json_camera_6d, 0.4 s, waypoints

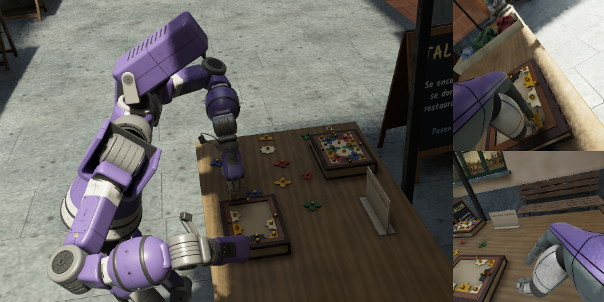R 22 242 1393, 4 24 97, 100 -9 -2, 15, tips 15 26 124, 15 68 125, 6 44 74, -10 40 66. L 18 137 1803, 8 85 52, -21 -49 84, 1, tips 15 -35 124, 16 -57 126, 6 -45 63, -10 -43 56. Base. Camera 1135, -9 -85 -51
{"right": {"position": [0.022, 0.242, 1.393], "rotation": [-0.079, -0.967, 0.242, 0.996, -0.087, -0.024], "gripper": 0.015, "thumb": [0.015, 0.026, 0.124], "index": [0.015, 0.068, 0.125], "middle": [0.006, 0.044, 0.074], "ring": [-0.010, 0.040, 0.066]}, "left": {"position": [0.018, 0.137, 1.803], "rotation": [-0.975, 0.179, -0.135, -0.208, -0.494, 0.844], "gripper": 0.001, "thumb": [0.015, -0.035, 0.124], "index": [0.016, -0.057, 0.126], "middle": [0.006, -0.045, 0.063], "ring": [-0.010, -0.043, 0.056]}, "base": [0.000, 0.000, 0.000]}

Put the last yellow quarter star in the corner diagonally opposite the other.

{"right": {"position": [0.021, 0.242, 1.393], "rotation": [-0.078, -0.967, 0.241, 0.996, -0.087, -0.024], "gripper": 0.014, "thumb": [0.015, 0.026, 0.124], "index": [0.015, 0.068, 0.125], "middle": [0.006, 0.044, 0.074], "ring": [-0.010, 0.040, 0.065]}, "left": {"position": [0.018, 0.160, 1.797], "rotation": [-0.974, 0.179, -0.137, -0.209, -0.491, 0.846], "gripper": 0.000, "thumb": [0.016, -0.044, 0.122], "index": [0.018, -0.048, 0.123], "middle": [0.006, -0.045, 0.063], "ring": [-0.010, -0.042, 0.057]}, "base": [0.000, 0.000, 0.000]}
